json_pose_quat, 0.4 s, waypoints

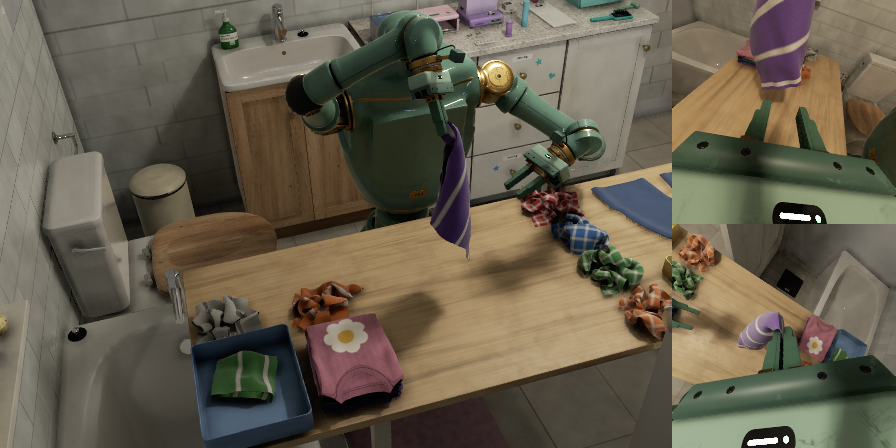R 543 -89 479, 60 5 -80, 58 -71 39, 2. L 503 120 246, 17 -91 -39, -98 -18 0, 36. Base. Camera 1736 -583 1243, -77 16 -62, 26 96 -7
{"right": {"position": [0.543, -0.089, 0.479], "rotation": [0.097, 0.873, 0.368, 0.303], "gripper": 0.002}, "left": {"position": [0.503, 0.120, 0.246], "rotation": [0.354, 0.639, -0.534, 0.425], "gripper": 0.036}, "base": [0.000, 0.000, 0.000]}

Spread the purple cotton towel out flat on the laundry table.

{"right": {"position": [0.546, -0.085, 0.479], "rotation": [0.025, 0.929, 0.249, 0.273], "gripper": 0.003}}
